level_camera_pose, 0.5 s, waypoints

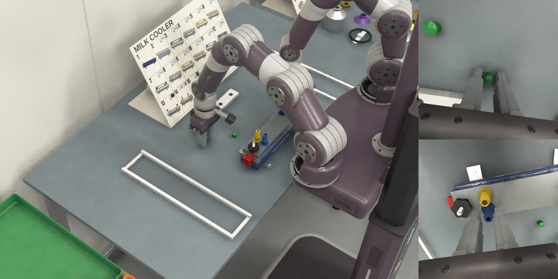R 238 1334 1398, 0 100 0, -60 0 -80, 22. L -11 1428 1329, 0 100 0, -60 0 -80, 21. Base. Camera 1445, 0 73 68, 100 0 0
R560833599500600500440500420022 L497857582500600500440500420021 B500500500

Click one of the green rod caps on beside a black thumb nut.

R559829599500600500440500420022 L501849580500600500439500421007
